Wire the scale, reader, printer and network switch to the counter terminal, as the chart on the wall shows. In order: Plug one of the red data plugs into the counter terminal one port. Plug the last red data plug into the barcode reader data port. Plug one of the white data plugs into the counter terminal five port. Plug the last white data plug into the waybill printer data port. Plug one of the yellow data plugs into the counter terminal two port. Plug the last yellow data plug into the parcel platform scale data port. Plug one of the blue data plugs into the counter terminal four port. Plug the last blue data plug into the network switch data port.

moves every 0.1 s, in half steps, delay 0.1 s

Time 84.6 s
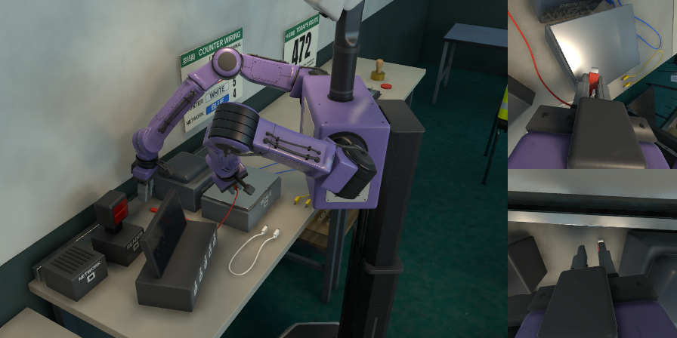C532 R413734584485599506528499596025e481630613 L489715570511582556582460541016e492614477

L504500499500502502500
hold
hold
R499512512499506496504 L500500500
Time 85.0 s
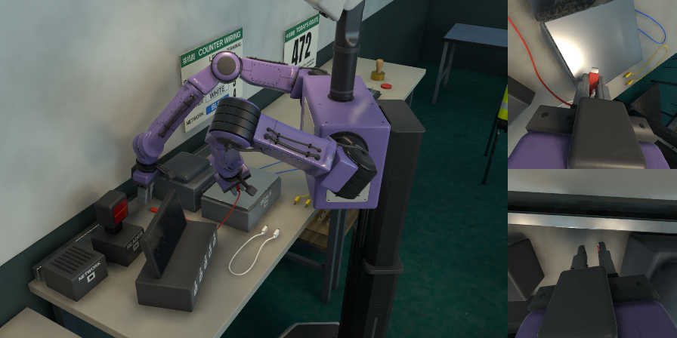C532 R413736584484599506528498596025e481631612 L491715570511583555584462540016e493613479

R501526523498510491500
R502544529496512489500e492546517
R500552527498510491500e493552515
R498554518
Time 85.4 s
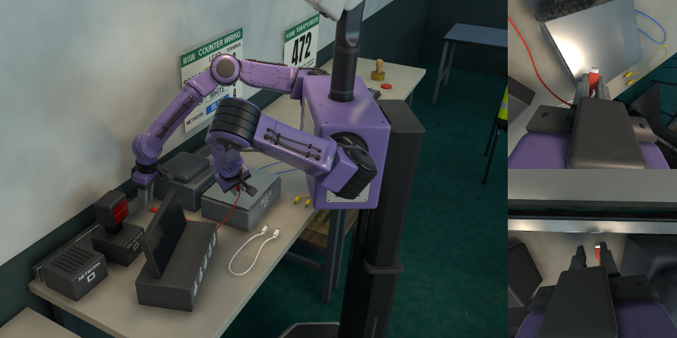C532 R413740587488599506532498595029e480635614 L491715569511583555584462540016e493613478

R497548512
R497532503
hold
R500506500
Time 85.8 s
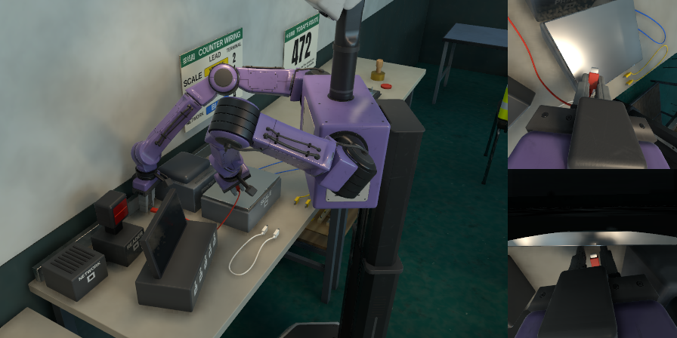C532 R413748589491599506534498594029e479642614 L491715570511583555584462540016e492613479

hold
hold
R500500500500500500472
hold
hold
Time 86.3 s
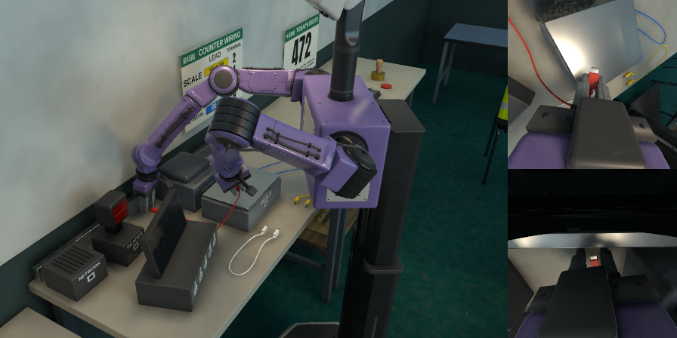C532 R413748589490599506534498594013e479643614 L491715570511583555584462540016e492613479

hold
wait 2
R504468499 L491492494498494502500
R509434498496500499500 L483484486493488503500
R521402488485498501500 L473472476490482506500
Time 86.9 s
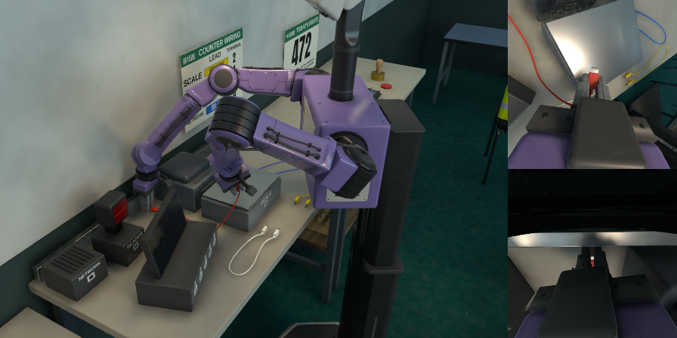C532 R413746589490599506534498594011e479642614 L490715569510583555583462541016e493613479

R534390477471494502500 L466466468486476507500
R542398468460492504500 L461460463484472509500
R543412464452490504500e538450607 L457460462484470509500
R543424462450490504500e539476611 L455458462484470509500
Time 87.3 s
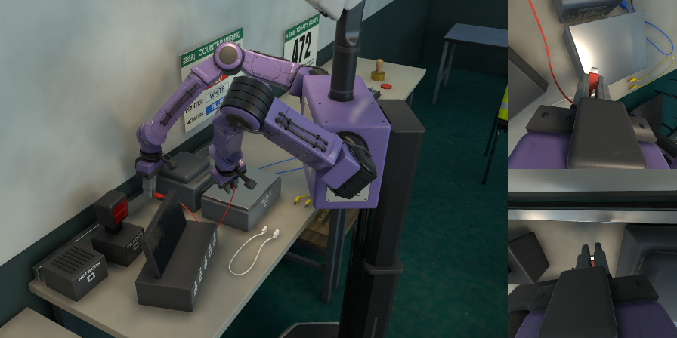C532 R418730586488599491532513594011e483628623 L485709564500587550578469554016e499603481

R541428460448490503500 L456458460484470507500
R539426459448490505500 L454456457482470506500
R539424459448488505500 L455454453482470508500
R543420460448488505500 L449450450482470508500
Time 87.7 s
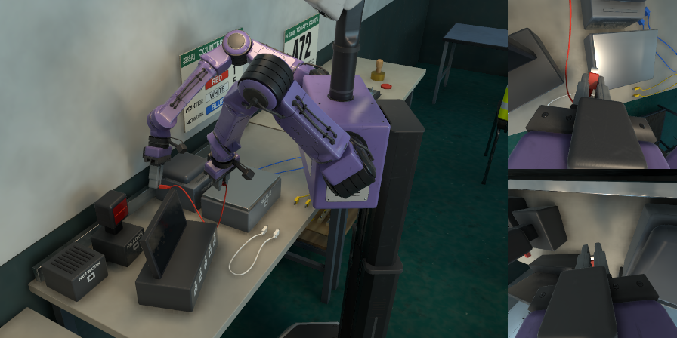C532 R424718580487592463526539588011e489624640 L477703558489591541569477569016e508593484

R547414461448488505500 L445444449484470509500
R550408460448490505500 L440440446484472509500
R552400456448490505500 L437438441486474507500
R562392450448490505500 L435438439486476507500
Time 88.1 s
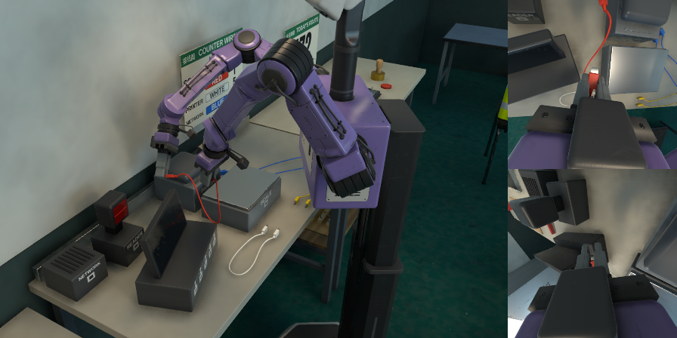C532 R432705574487578438519563575011e497628654 L469694549479593530557487581016e517586486

R571384446450490505500e554534563 L435438439489478506500
R577378445454490504500e554524555 L435438441489482506500
R579374446458490503500e549518546 L437438443491484504500
R581370448463490502500e543512536 L437440443491484504500
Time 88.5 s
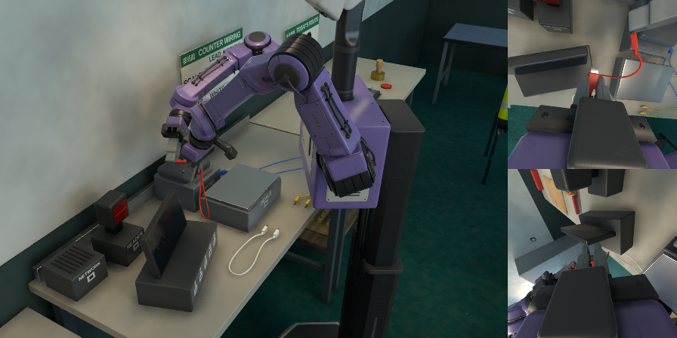C532 R443686565489558420514581557011e506632665 L458684540473594521548494588016e523583484

R579372448465492503500e540506531 L440444444491484504500
R571386454469494501500 L449452450493488505500
R559408462475494503500 L461464461493490503500
R540440476 L476478476
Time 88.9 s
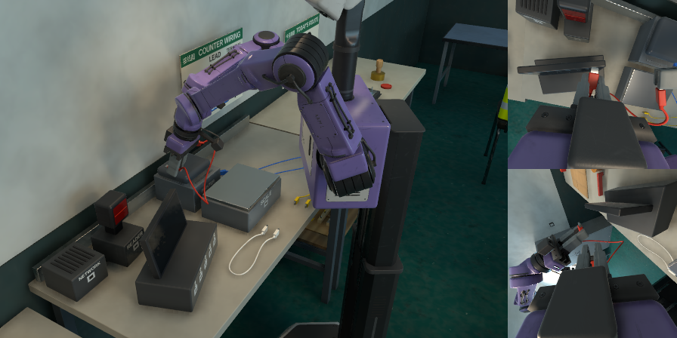C532 R455667557491543410510590542011e512633670 L449675531470594514541499591016e525582481

hold
R507488495
R500496498498500500500
R500500500498500500500
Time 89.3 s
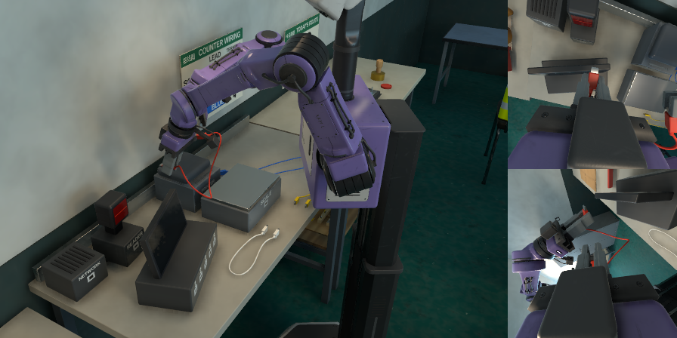C532 R458661555493538408509592537011e514633671 L447673529469594512539501592016e525582481

hold
hold
hold
hold
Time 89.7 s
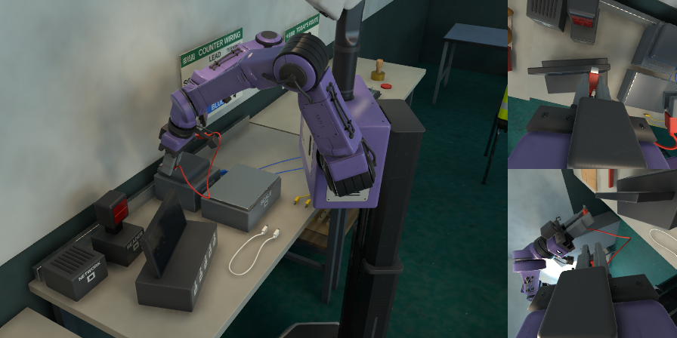C532 R458661555493537408509593537011e514633671 L447673529469594512539501592016e525582481

B500500501
B497500511
B493500528
R503498497 B488500546
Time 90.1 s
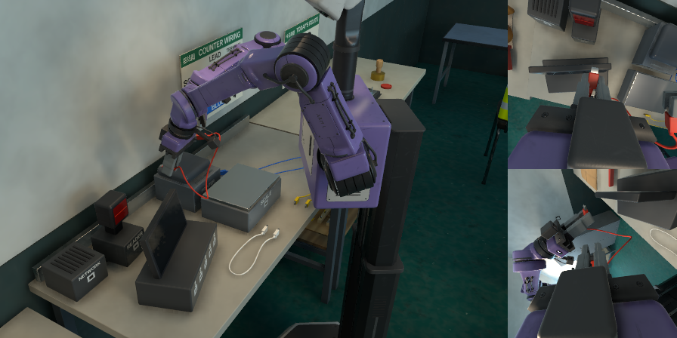C532 R459661553494537407509593537011e514633671 L447673527469594512537501593016e526582481

L506498493 B486499557
R506498493 B485499559
B488499550
B492500533
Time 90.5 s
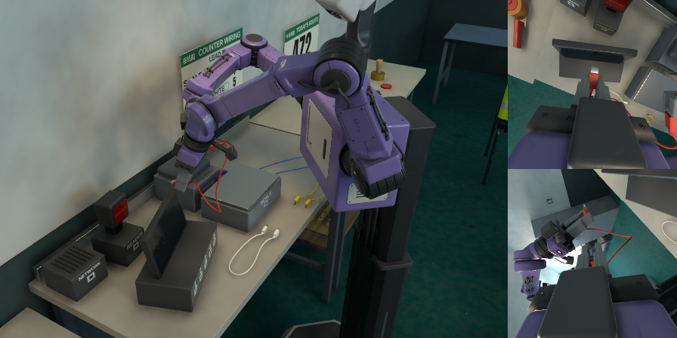C532 R466661535509538408502592538011e501633661 L459673507467594507522500598016e542582475

L494500507
R494502509 Le499504496
R495500505
hold
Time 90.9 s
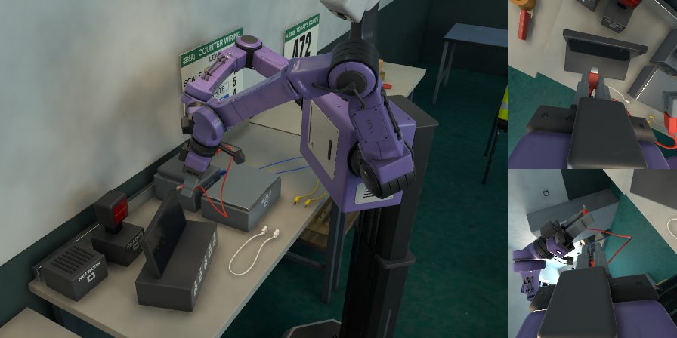C532 R468661532513537408501593538011e497633657 L462673504467594505518501598016e549582473

hold
hold
hold
hold
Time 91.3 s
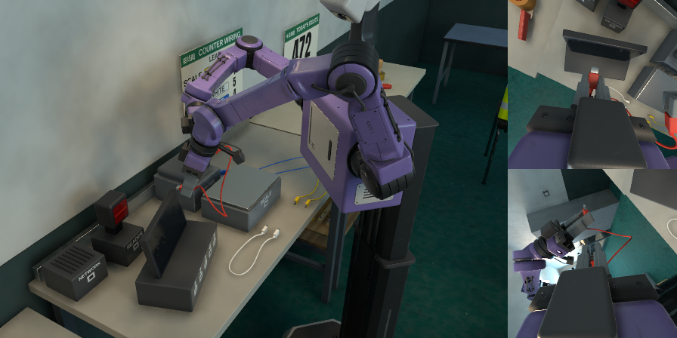C532 R468661531513537408501593538011e497633657 L462673504467594506518501598016e548582473

hold
hold
hold
R511518494 L510520484
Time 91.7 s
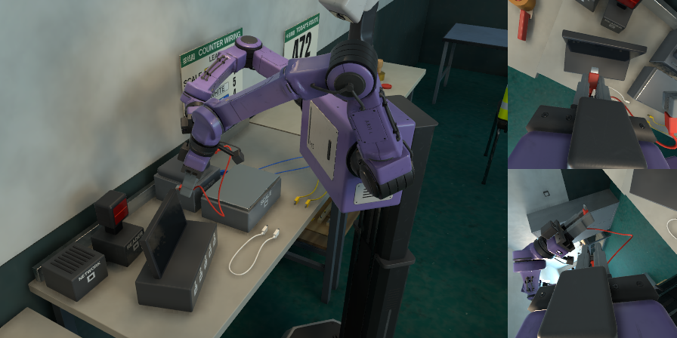C532 R467661532513537408501593538011e497633657 L461673504467594505518501598016e548582473

R523540491 L517544467
R536570483 L526572448
R546588477 L530588435
R553600475 L536598428
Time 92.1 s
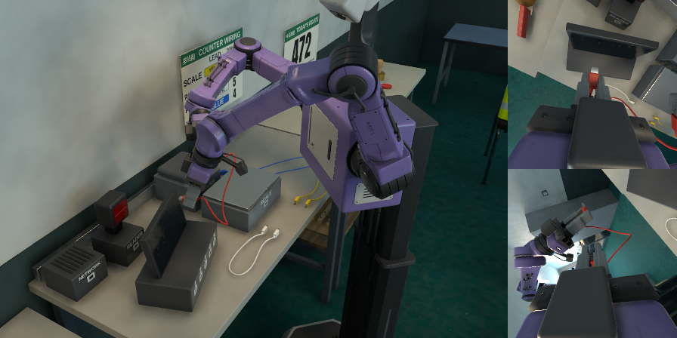C532 R471668530513537408501593538011e496634657 L464680499467594505518501598016e548583471

R555604475 L539600425
R555606475 L541602425500498500500
R552606477 L541602425
R550606476 L539604425
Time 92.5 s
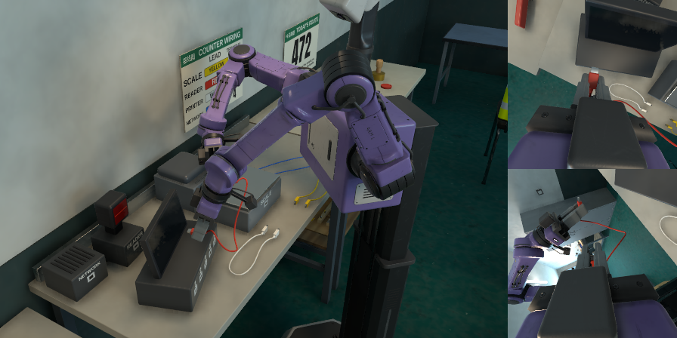C532 R480685526513537408501593538011e493640654 L470697487467594506518500598016e545585467

R548604478 L535606426
R548604478 L520610435
R545600479 L505610448
R543588481 L489600467500500502500
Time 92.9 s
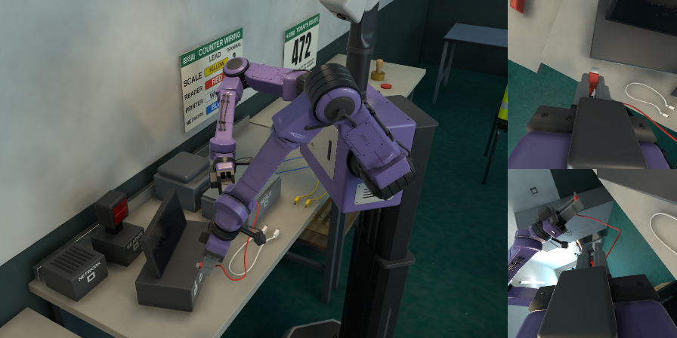C532 R487702522513537408501593538011e489650650 L475714475467594506518500598016e538590464

R534572487 L481582486
R523546491 L482552496
R513524497 L490526500
hold
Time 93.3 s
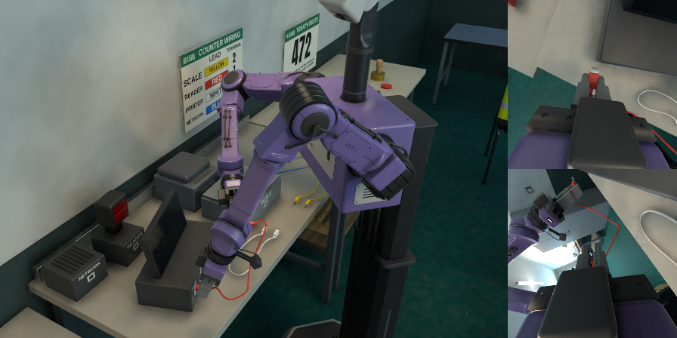C532 R492713519513537408501593538011e488660647 L472727472467594506518500598016e528599464

hold
R500500500500498500500
hold
hold
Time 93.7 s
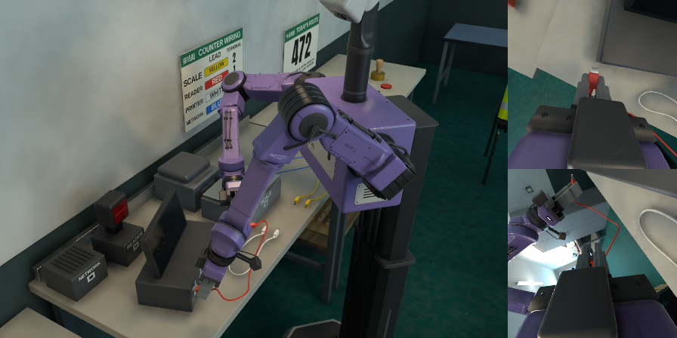C532 R493713519513537408501593538011e488661647 L472727472466594506517500598016e527600465

R500500500
hold
L503502505
L508512518
L517524536
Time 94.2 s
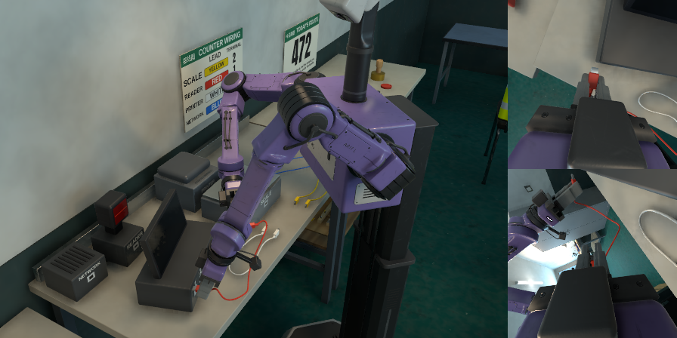C532 R493713519513537408501593538011e488661647 L472727473466594506517500598016e527600465

L523538556
L525550563
L520556551
L507556532
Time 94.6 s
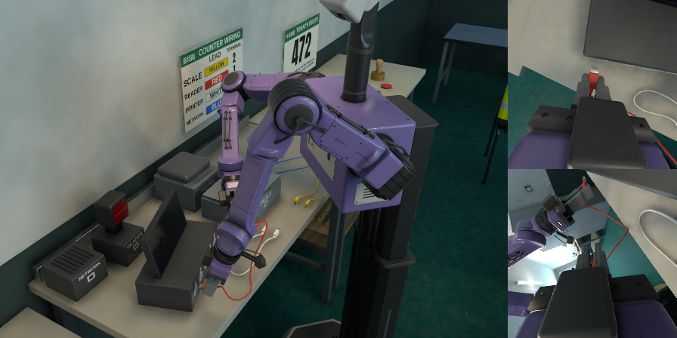C532 R493714519513537408501593538011e488661647 L475734481466594506517500598016e522602475

L490544516
L482530508
hold
hold
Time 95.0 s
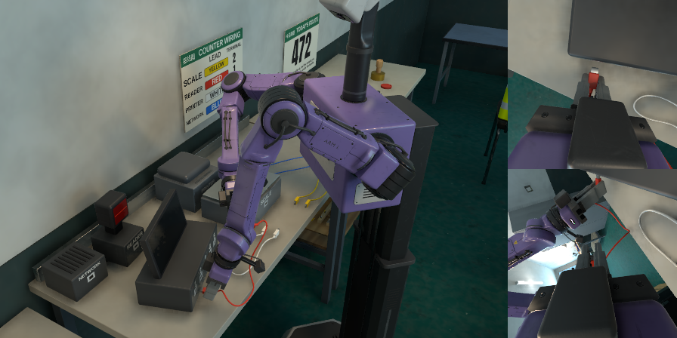C532 R493714519513537408501593538011e488661647 L474741484466594506518500598016e516608482

hold
hold
L500500500
hold
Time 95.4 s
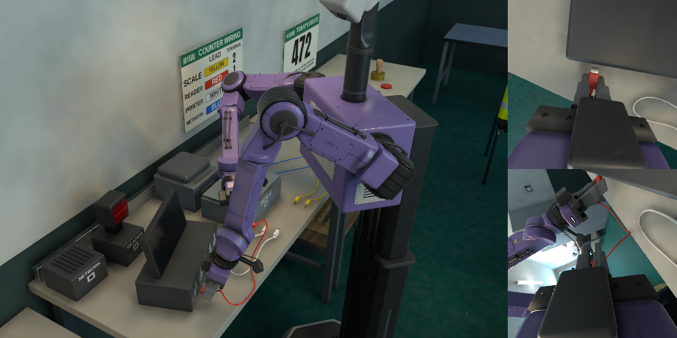C532 R493713519513537408501593538011e488661647 L474741484466594506518500598016e516609482

L496500501
L491500502
L489500502
L487500501
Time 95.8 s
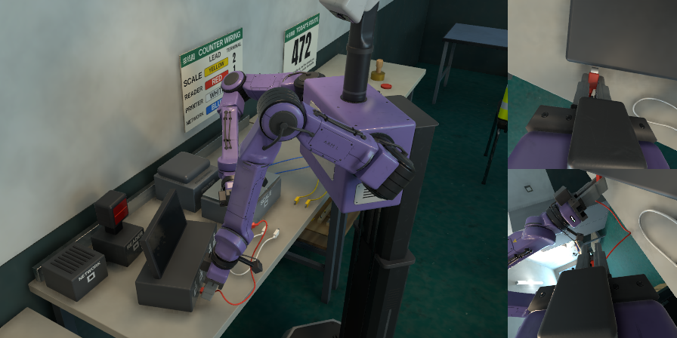C532 R493714519513537408501593538011e488661647 L473741484466594506518500598016e516609482

L485500501
L485500501
L483500502
L481500502
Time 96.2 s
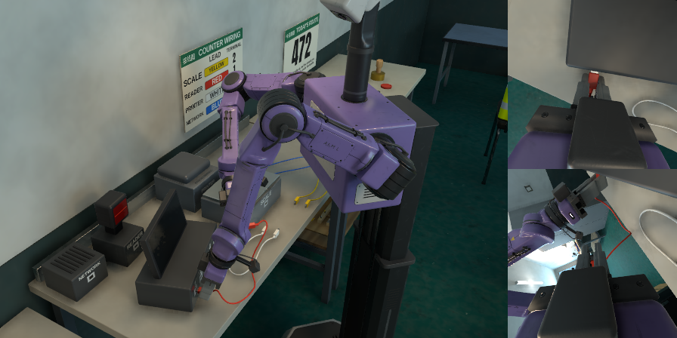C532 R493713519513537408501593538011e488661647 L471741484467594506518500598016e516610481

L479500504
L477500503
L479500504500500502500
hold
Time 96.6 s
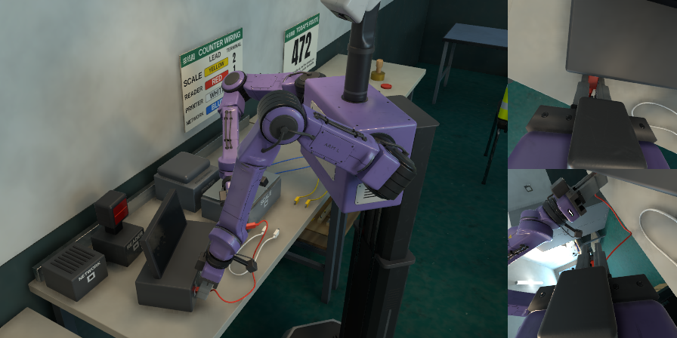C532 R493713519513537408500593538011e488661647 L470741485467594505518500598016e515610480

hold
hold
L496502501500500500500
hold
hold
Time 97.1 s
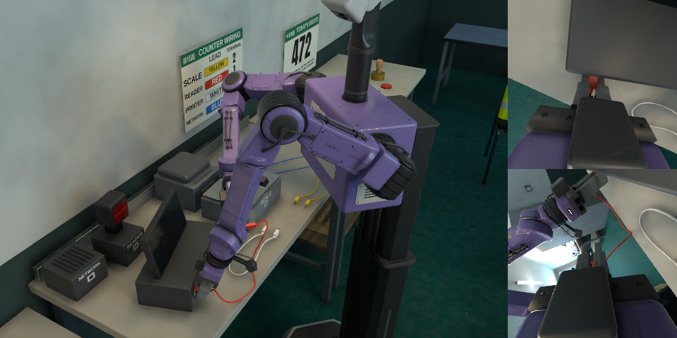C532 R493713519513537408500593538011e488661647 L470741485467594505518501598016e515610480

L496502501
hold
L498500500
hold
hold
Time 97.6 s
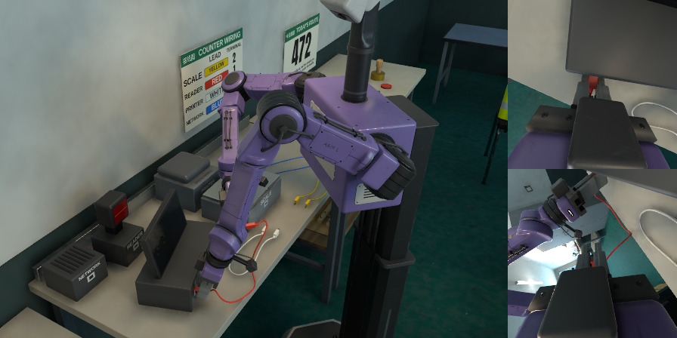C532 R493713519513537408501593538011e488661647 L470741485467594505517501598016e515610480

hold
L500500500
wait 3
L500500500500500500514
hold
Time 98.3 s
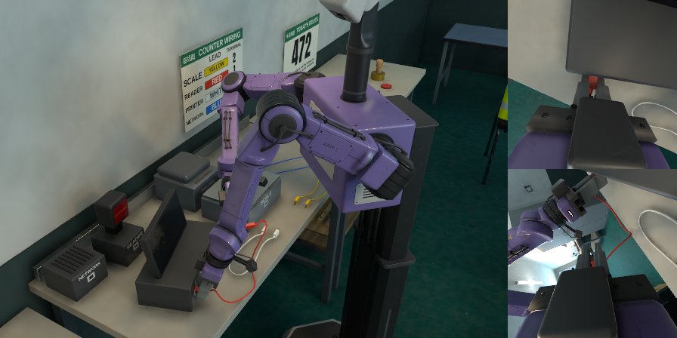C532 R493713519513537408501593538011e488661647 L470741485467594505518501598016e515610480

hold
hold
L500494500
L502468500500500502500
L504434501
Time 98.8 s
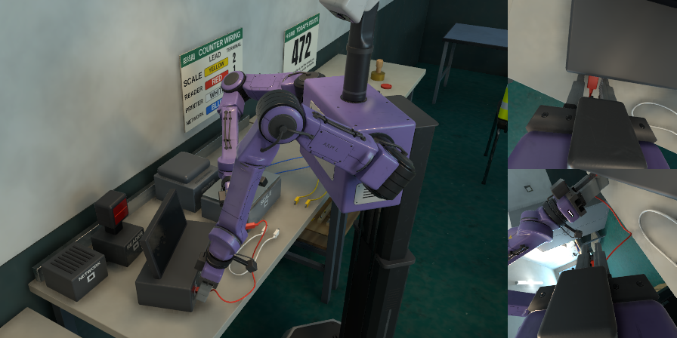C532 R493714519513537408501593538011e488661647 L470741485467594505518501598030e516610480

R498498491 L504398501
R496494483 L504380499504500501500
R492490472 L506386493516498499500
R486488462 L504406489533496499505
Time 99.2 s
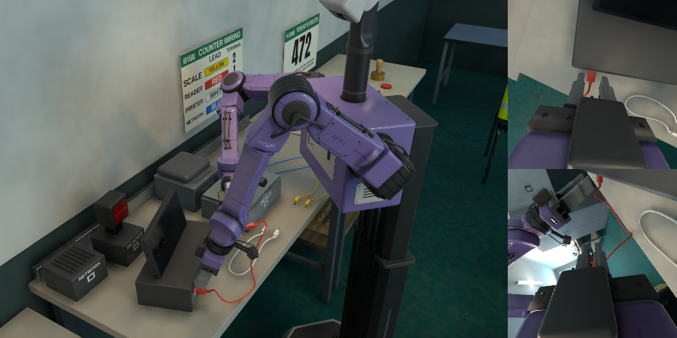C532 R493713518514537408501593538011e487661646 L470727485466594505517501599030e523600477

R484486451 L506434483546494498500
R479484444 L507454477551492499500
R479482444 L507468475551492499497
R477480448 L509474477551492499500
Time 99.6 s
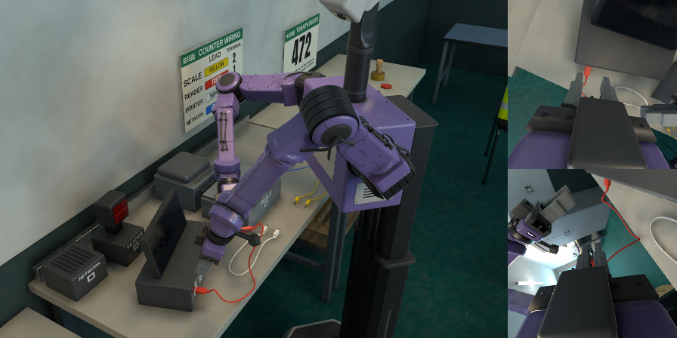C532 R490711512514537408501593538011e483660639 L471714483466591523514481597035e538599450

R477480448 L511478480552492497500
R477480448 L509478479551492499500
R477482444 L509480475551492499500
R477482444 L508482473551492499500
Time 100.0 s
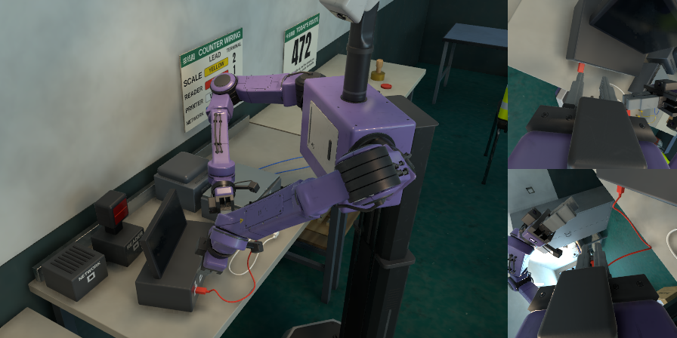C532 R486708503514537408501593538011e479657631 L473710479466582546509454588032e552615427

R477482444 L508484471551492499500
R477482446 L510484473551492499500
R477482446 L510484473551492499500
R479482446 L508484473551492499500
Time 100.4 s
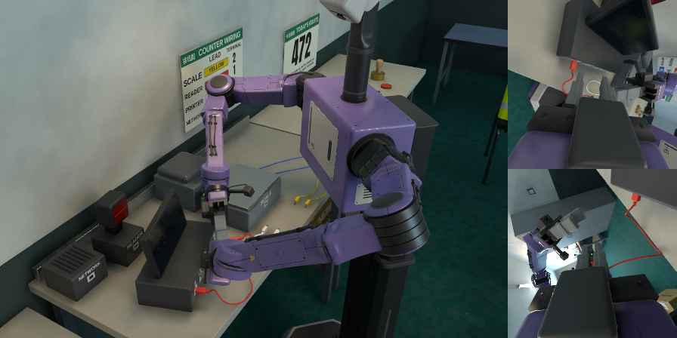C532 R483705494514537408501593538011e476655622 L474708475464566566505431572032e564631417

R479480444 L508484473551492499500
R479480444 L508482473551492499500
R479480444 L508480471551492501500
R481480445 L508480471551492501500
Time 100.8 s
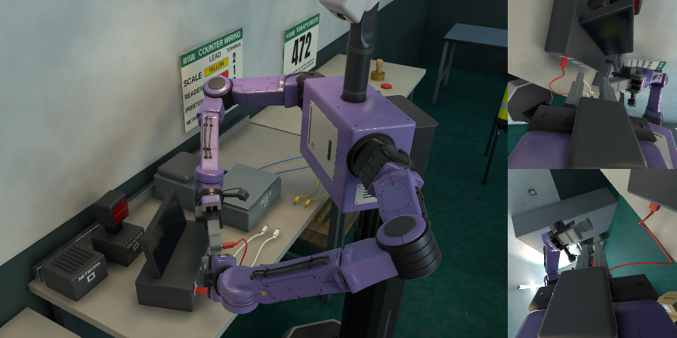C532 R479702485514537408501593538011e475654614 L476705471461545580502413550032e570641415

R479480444 L509482469551492501500
R479480446 L508482471551492499500
R477480446 L507482469551492499500
R477478446 L506480471551492499500
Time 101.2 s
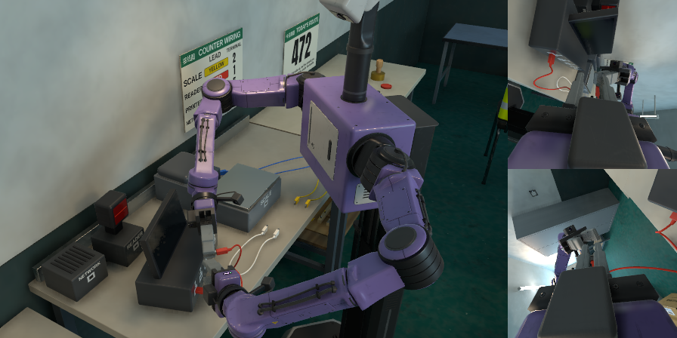C532 R476699476514537408501593538011e474652605 L477702466457521588500403524032e571646414

R477478446 L506480471551492499500
R477478448 L507480469551492499500
R480482451 L509482467551492499500
R483484455 L507484467549492498500
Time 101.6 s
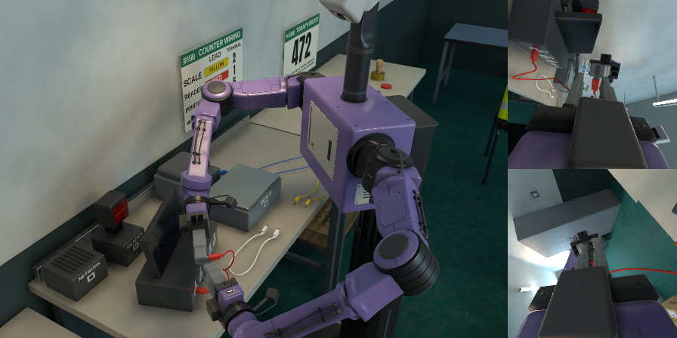C532 R472696467514537408501593538011e475650596 L478699461453496588499400495032e569650414

R487488464 L506486471545492500500
R489492475 L505488477537494500500
L503490484525496499500
R497498495
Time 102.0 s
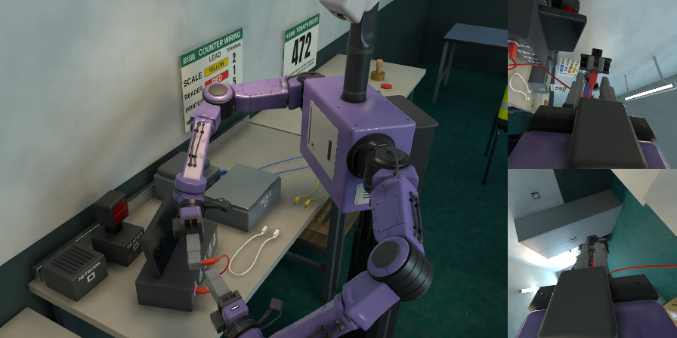C532 R469694460514537408501593538011e476649590 L479696455450475583499405470032e567653415

hold
R500498500
hold
hold
L496494520
